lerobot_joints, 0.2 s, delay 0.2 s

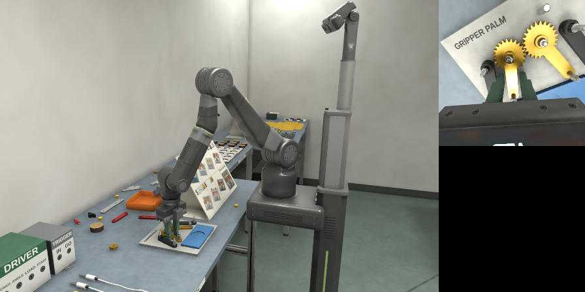R joints -52 55 94 0 31 73, 397 330 26, 0 0 -100, -36 -93 0, 26. Torso joints 534. Base. Camera -126 1334 644, 31 -92 -24, -95 -32 0
{"j1.pos": -52.2, "j2.pos": 54.7, "j3.pos": 94.0, "j4.pos": 0.5, "j5.pos": 31.3, "j6.pos": 72.6, "grip.pos": 23, "t1.pos": 534.3, "forward.pos": 0.0, "left.pos": 0.0, "turn_left.pos": 0.0}

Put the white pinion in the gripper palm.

{"j1.pos": -52.0, "j2.pos": 47.0, "j3.pos": 94.7, "j4.pos": 0.4, "j5.pos": 38.4, "j6.pos": 72.5, "grip.pos": 23, "t1.pos": 534.3, "forward.pos": -0.1, "left.pos": -0.1, "turn_left.pos": 0.0}
